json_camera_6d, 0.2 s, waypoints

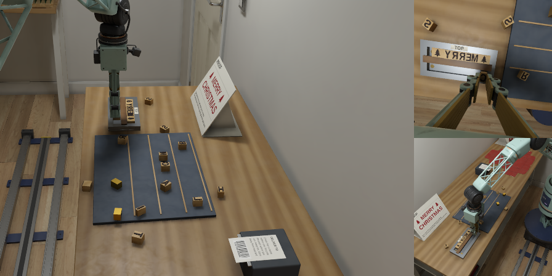R -311 -97 1605, -7 86 51, 18 51 -84, 17. Base. Camera 820, 7 -86 -51
{"arm": {"position": [-0.311, -0.097, 1.605], "rotation": [0.981, -0.028, 0.191, 0.178, 0.512, -0.840], "gripper": 0.017}, "base": [0.000, 0.000, 0.000]}

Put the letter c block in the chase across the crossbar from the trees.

{"arm": {"position": [-0.311, -0.090, 1.609], "rotation": [0.981, -0.029, 0.191, 0.178, 0.512, -0.840], "gripper": 0.011}, "base": [0.000, 0.000, 0.000]}
